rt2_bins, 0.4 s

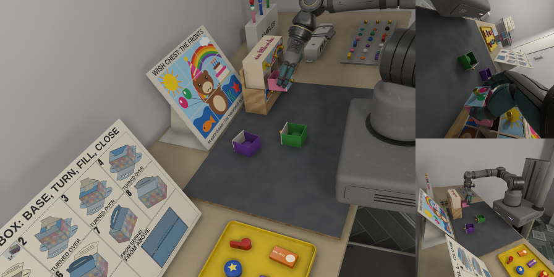R 359 -202 122, 32 -3 -95, 11 99 1, 47, tips 14 10 104, 18 70 105, 3 70 105. Base. Camera 118 723 677, 41 -68 -61, -91 -37 -19

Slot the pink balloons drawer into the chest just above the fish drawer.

0 132 127 130 129 123 130 152 128 128 128 128 128 128 128 128 128 128 128 128
